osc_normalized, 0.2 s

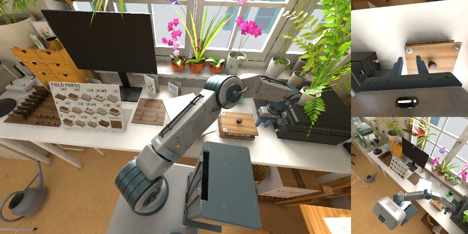R -459 -420 150, 0 0 -100, 100 7 0, 36. Base. Head -80 53. Camera -64 76 773, 10 -60 -80, -99 -17 0

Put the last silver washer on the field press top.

[0.000, 0.000, 0.000, 0.004, 0.000, -0.001, 0.35, 0.040, 0.000, -0.001, 0.000, 0.000]
